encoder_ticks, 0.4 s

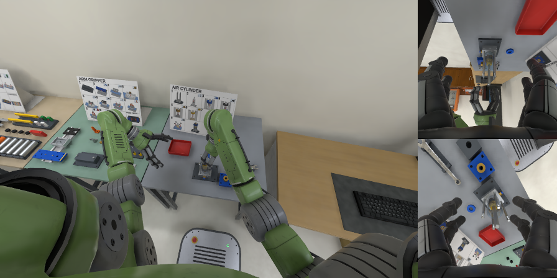R joints -32 -10 71 53 116 153 4, 446 29 206, 0 0 -100, -81 59 0, 84, tips 18 -50 146, 18 50 147, -18 50 146, -18 -50 147. L joints 34 -12 79 32 142 165 -96, 449 281 201, 0 -64 -76, 100 0 0, 126, tips 18 74 147, 18 -74 147, -18 -74 147, -18 74 147. Torso joints 812. Base. Camera 105 12 829, 58 8 -81, 14 -99 0
1685,1938,2857,2653,3362,3788,2089,84,18,-50,146,18,50,147,-18,50,146,-18,-50,147,2430,1914,2948,2410,3666,3926,951,126,18,74,147,18,-74,147,-18,-74,147,-18,74,147,812,0,0,2048

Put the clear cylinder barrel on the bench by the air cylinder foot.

1639,2067,2727,2651,3381,3769,2243,84,18,-50,146,18,50,147,-18,50,146,-18,-51,146,2429,1911,2951,2410,3665,3927,951,126,18,74,147,18,-74,147,-18,-74,147,-18,74,147,812,0,0,2048
